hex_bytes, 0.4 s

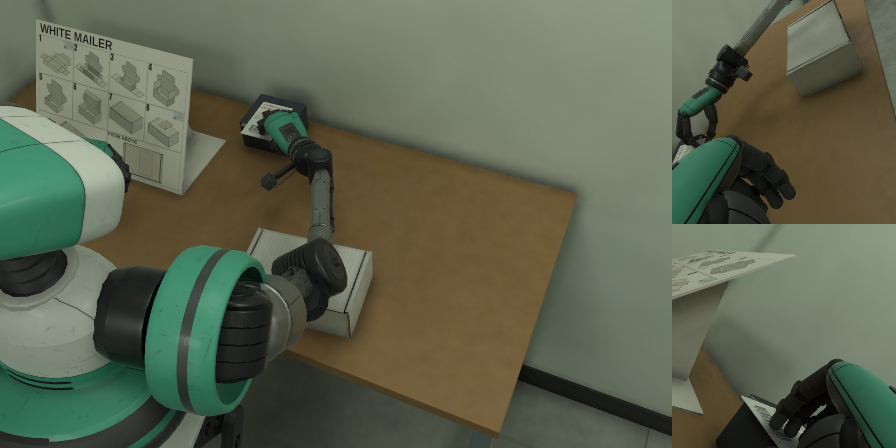R -211 1015 1128, -37 70 60, -37 -71 60, 15, tips 15 31 124, 21 60 125, 4 62 125, -13 60 122, -28 62 109. L -502 948 904, 1 100 -1, -100 1 -7, 24, tips 15 -27 124, 21 -67 125, 4 -66 125, -12 -67 121, -27 -69 109. Base. Camera 1094, -4 76 65, 100 6 0

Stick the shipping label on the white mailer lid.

800800800800800800F478028338008007DA8018007E48037FF7B08027FE7A1801800800800800800800BF7800800800800800800800800800800800800800800800800800800
